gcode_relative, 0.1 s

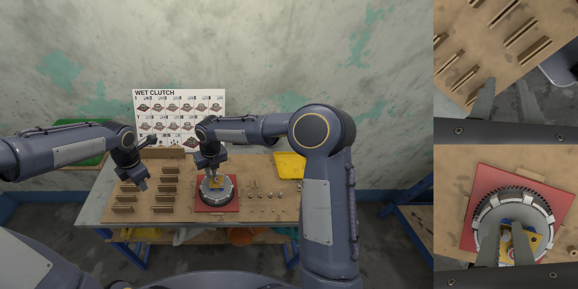R 492 15 113, 0 0 -100, 38 -92 0, 14. L 413 246 164, 0 0 -100, -71 -70 0, 24. Base. Camera 54 0 722, 70 -1 -72, -1 -100 0

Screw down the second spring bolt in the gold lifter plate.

T1 G91 G1 X-1.2 Y1.2 Z0.3 A0.0 B0.0 C12.8 S14.0
